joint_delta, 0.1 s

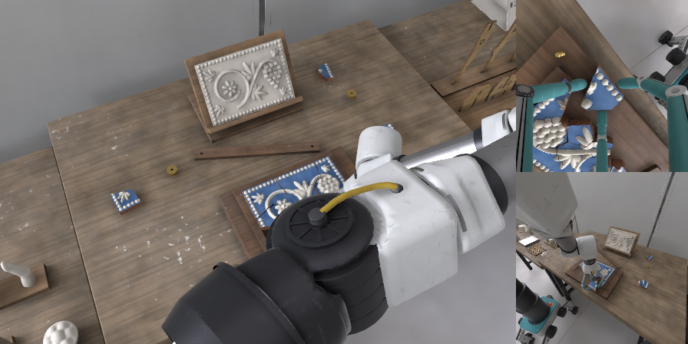R joints 65 110 -125 128 51 -41 -59, 150 -535 46, 0 0 -100, -5 100 0, 52, tips 0 -32 199, 29 16 199, -28 16 199. Torso joints 526. Base. Camera -50 -49 997, 40 -37 -84, -68 -74 0

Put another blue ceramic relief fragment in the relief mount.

R499504504505502496498501t500500500i500500500m500500500 B500500500
